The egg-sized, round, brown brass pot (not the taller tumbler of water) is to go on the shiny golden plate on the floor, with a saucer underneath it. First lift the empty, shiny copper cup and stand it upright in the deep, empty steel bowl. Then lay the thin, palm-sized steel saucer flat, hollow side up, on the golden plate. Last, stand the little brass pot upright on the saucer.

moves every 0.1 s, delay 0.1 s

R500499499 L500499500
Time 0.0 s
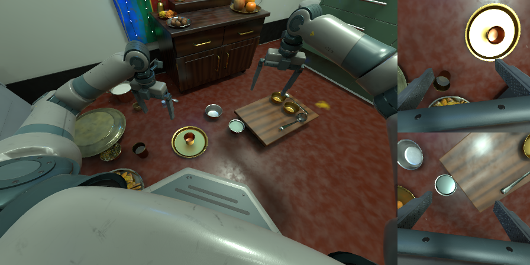C556 R583601381500600500596500471128e624547308 L454617359500600500596500471128e380580334

L503500500
L508502500500500500495e505499504
R500499500 L516507499e509498508
L523512499500500500494e514497512
L531518499e519497516
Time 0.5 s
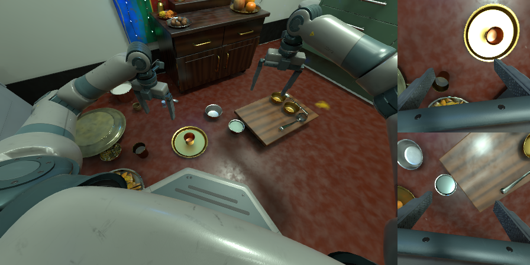C556 R583601381500600500596500471128e624547308 L456618359500600500596500471123e381580335

L537523500500500500495e523496519
L541527501e525494521
L540531501501500500495e526497519
L537534500
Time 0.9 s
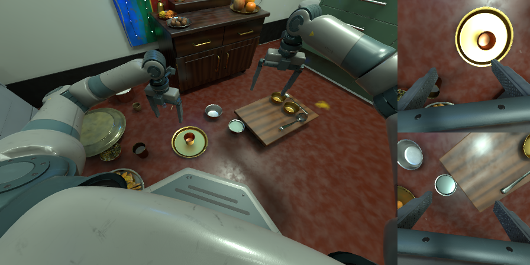C556 R583601381500600500596500471128e624547308 L467625359499600499596500471112e388579340

L533535500501500499495
L530537500
L526538500500500499496
L523539500
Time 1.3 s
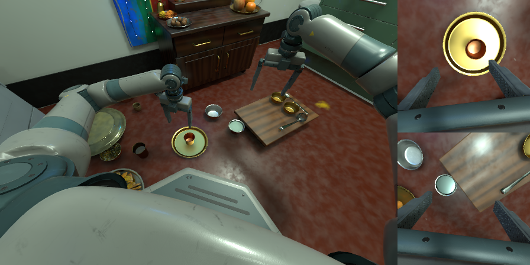C556 R583601381500600500596500471128e624547308 L478636359500600500596500471102e396582344

L519539500
L515536500
L511532500501500500497
L507525499501500500507
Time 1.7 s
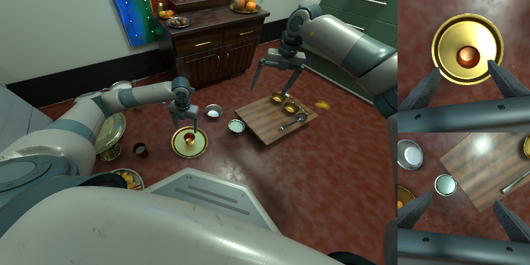C556 R583601381500600500596500471128e624547308 L485649359500600499596500471098e402589344

L505519499
L503511499
hold
hold
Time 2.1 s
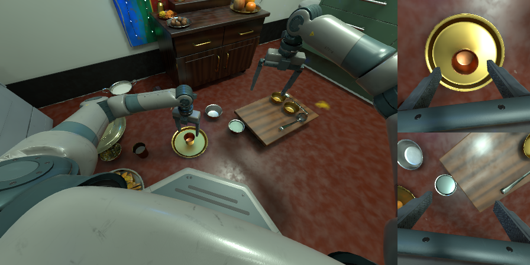C556 R583601381500600500596500471128e624547308 L487656359500600500596500471095e404593343

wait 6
L500498500
hold
hold
hold
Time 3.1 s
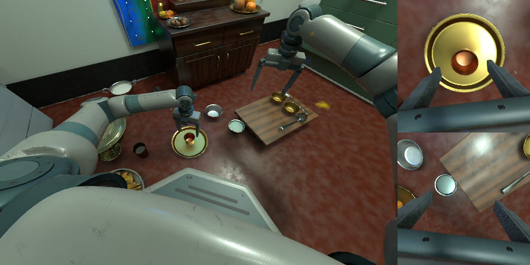C556 R583601381500600500596500471128e624547308 L487657359500600500596500471095e404593343

hold
L500502500
L500505499500500500503
L500510499e500502499
L500514499500500500494
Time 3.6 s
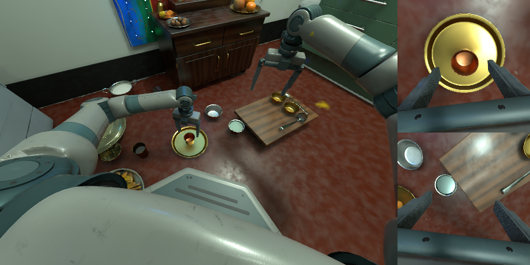C556 R583601381500600500596500471128e624547308 L487658359500600500596500471098e404594343

L499519500
L499523500
L500525500
L500525500
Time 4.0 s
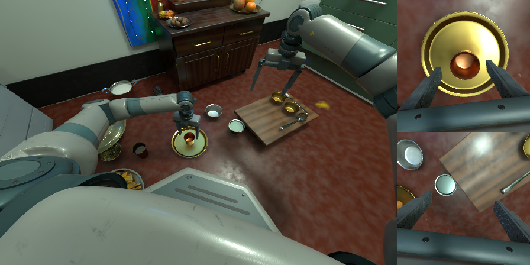C556 R583601381500600500596500471128e624547308 L487664359500600500596500471092e404595342

L500521500
L500517500501500500503
L500512500
L500509500500501500496
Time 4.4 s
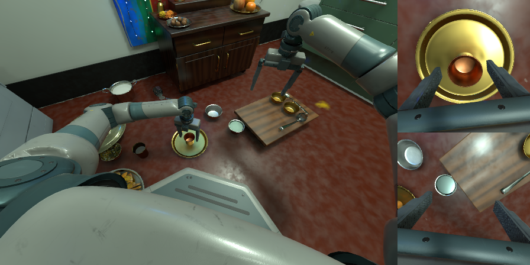C556 R583601381500600500596500471128e624547308 L487671359500600500596500471095e404599340

hold
hold
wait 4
L500499500501500500496
hold
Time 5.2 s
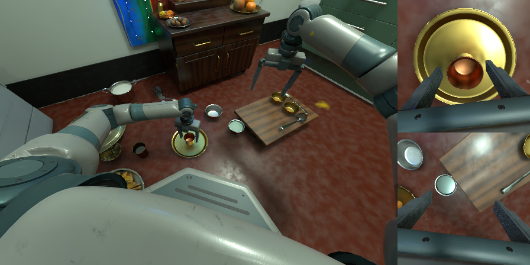C556 R583601381500600500596500471128e624547308 L487673359500600500595500470090e405600340

L500499499500500500496
L500499499500500500496
L500499500500500500496
L500499500500500500496
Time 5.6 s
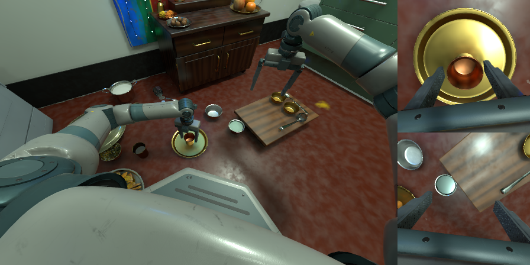C556 R583601381500600500596500471128e624547308 L487673359500600500595500470082e405600339

L500499500500500500496
L500499500500500500496
L500499500500500500496
L500499500500500500496
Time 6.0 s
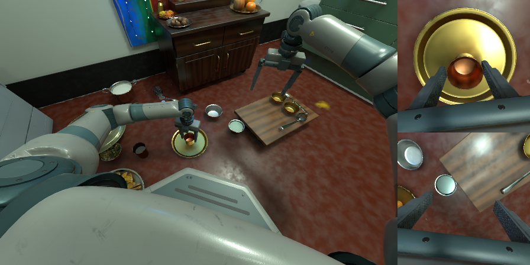C556 R583601381500600500596500471128e624547308 L487673359500600500595500470074e405600339

L500499500500500500496
L500499500500500500496
L500499500500500500496
hold
L500499500500499500496
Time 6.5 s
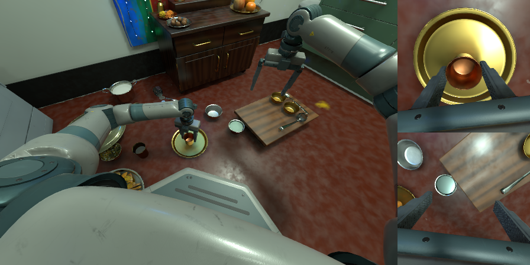C556 R583601381500600500596500471128e624547308 L487673359500600500595500470067e405600339

hold
hold
hold
L500495500
L500489501
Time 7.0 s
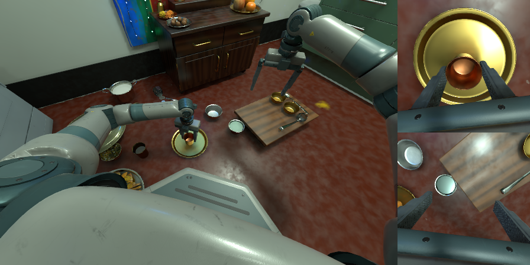C556 R583601381500600500596500471128e624547308 L487673359500600500596500471067e405600339

L501481502
L502474504501501500500
L504468506
L506465509
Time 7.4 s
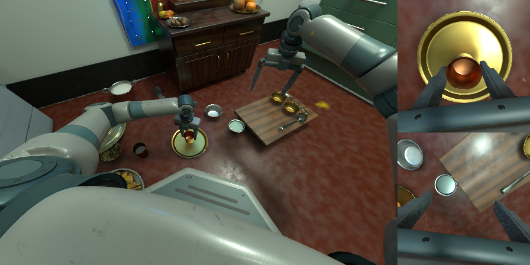C556 R583601381500600500596500471128e624547308 L487667359500600500596500471067e405598340

L511466516500500500500
L515469521
L521472528
L524475532e528486519
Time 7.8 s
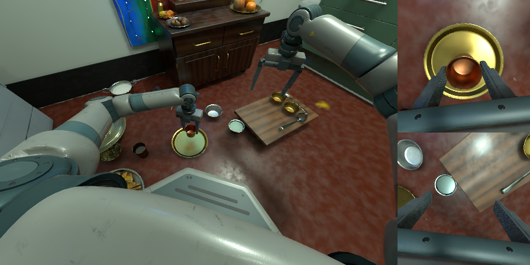C556 R583601381500600500596500471128e624547308 L491657365500600500596500470067e407594344

L527480536
L528485537
L528491537
L527495536
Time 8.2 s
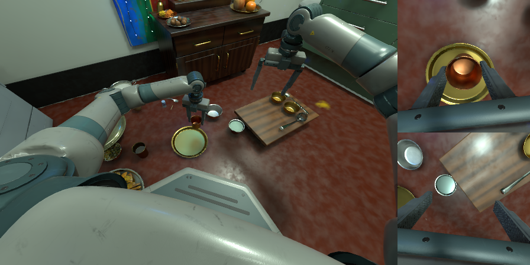C556 R583601381500600500596500471128e624546308 L499651376500600500596500470067e417589350

L526497536
L525498535
L526498536
L526498536
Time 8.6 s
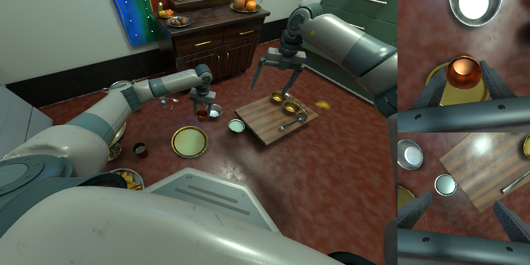C556 R583601381500600500596500471128e624546308 L507650387500600500596500470067e428587354

L526498537
L526498537
L526499536
L525501536e544487504
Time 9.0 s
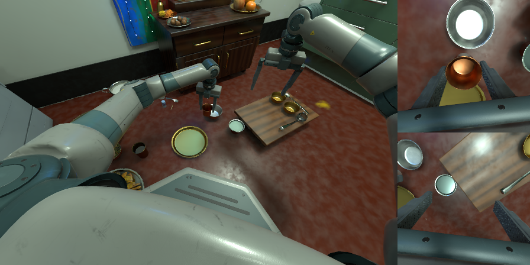C556 R583601381500600500596500471128e624546308 L516650399500600499596500470067e441584356

L524504534
L522508531
L519510526
L515511521
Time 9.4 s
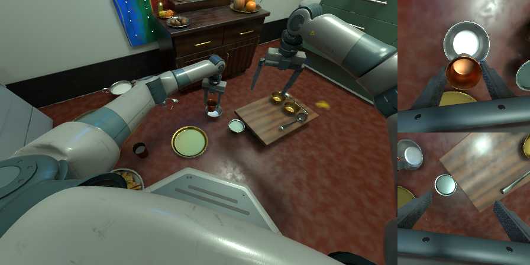C556 R583601381500600500596500471128e624546308 L523652410500600499596500470067e455581357

L511508516
L507505511
L505502506
hold
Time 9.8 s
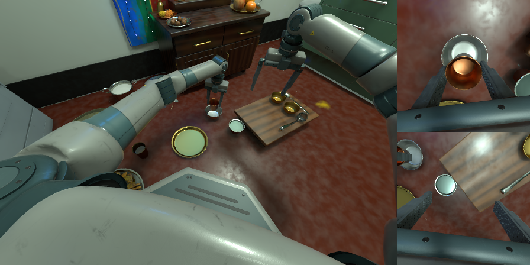C556 R583601381500600500596500471128e624546308 L527655415500600500596500470067e465579356

hold
L500499500
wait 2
L500502500
L500505500
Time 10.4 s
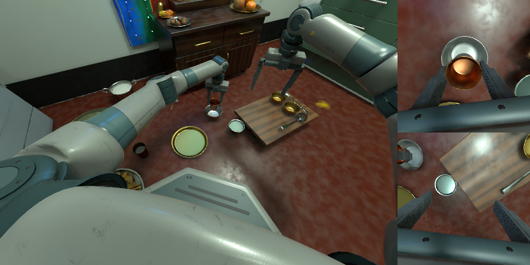C556 R583601381500600500596500471128e624546308 L527655415500600500596500470067e467579356

L500511500
L500517500
L500522500500499500500
L500525500
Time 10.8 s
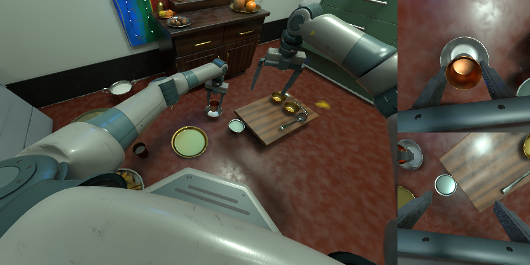C556 R583601381500600500596500471128e624546308 L528659415500600500596500471067e468580355

L501524500
L500521500
L500515500
L500509500
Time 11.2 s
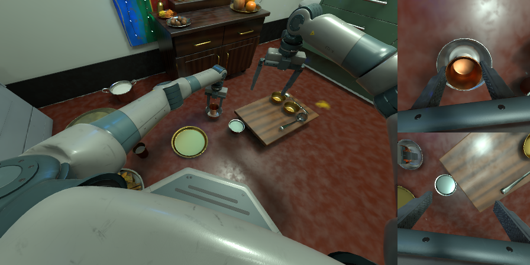C556 R583601381500600500596500471128e624546308 L528667415500600500596500471067e472583353

L500504500
hold
hold
hold
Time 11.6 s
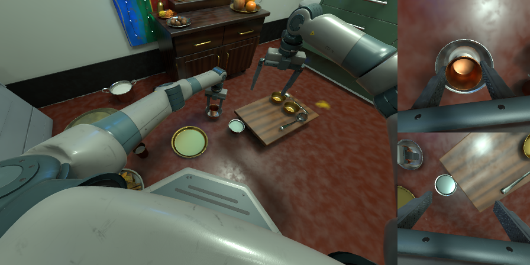C556 R583601381500600500596500471128e624546308 L528669416500600500596500471067e474584352

hold
L499500499
L499501499
L499503499
L500503500
L500503499
L500502499
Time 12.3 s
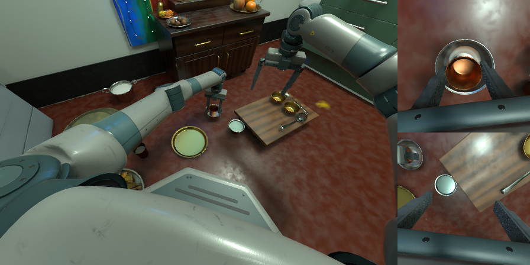C556 R583601381500600500596500471128e624546308 L528670416500600500596500471067e474585352

L500502499
L500502500
L500502500
L500502499
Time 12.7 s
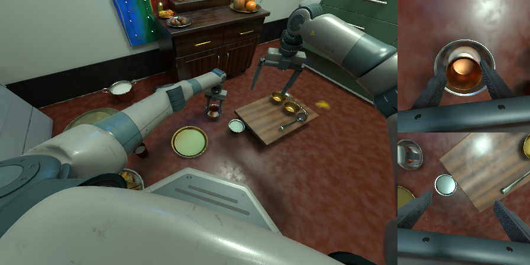C556 R583601381500600500596500471128e624546308 L528672416500600500596500471067e475585352

L500502499
L500502499
L500502499
L500498499
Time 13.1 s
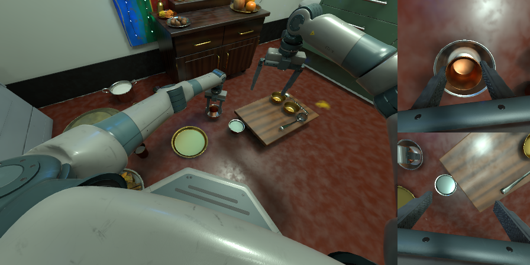C556 R583601381500600500596500471128e624546308 L528673416500600500596500471067e476585351

hold
hold
hold
hold
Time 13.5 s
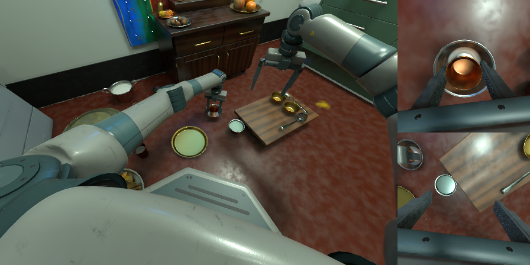C556 R583601381500600500596500471128e624546308 L528672416500600500596500471067e475585351

hold
L500499500500500500514
L500499500500500500510
hold
L499499499
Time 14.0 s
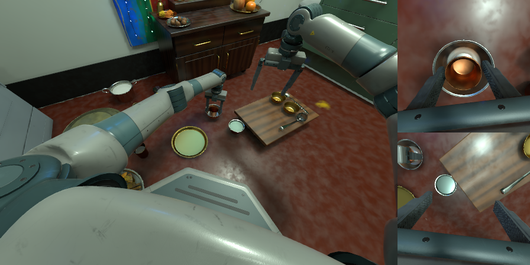C556 R583601381500600500596500471128e624546308 L528672416500600500596500471077e476585351

hold
hold
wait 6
L500494499
L499488498
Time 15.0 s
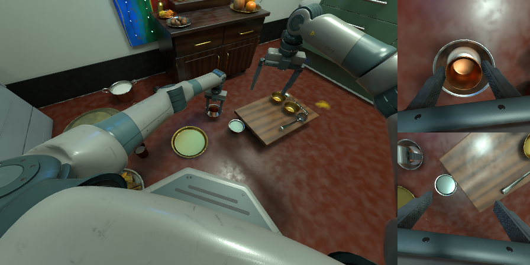C556 R583601381500600500596500471128e624546308 L528673416500600500596500471077e475585351

L499477499
L499469498
L496458499500500499500
L492451498500500499505
